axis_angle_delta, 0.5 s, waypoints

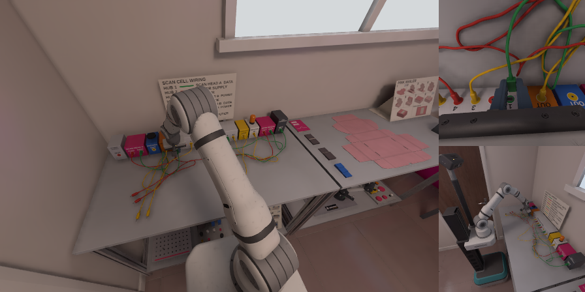R 676 230 68, 32 3 -95, -7 100 0, 14. Base. Camera 3 132 727, 70 -16 -70, -22 -97 0

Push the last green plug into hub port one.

position: 3.0 -0.5 -2.4; rotation: 0.04 -0.75 -0.66 5.3; gripper: 0.0
base: 0.1 0.0 0.0
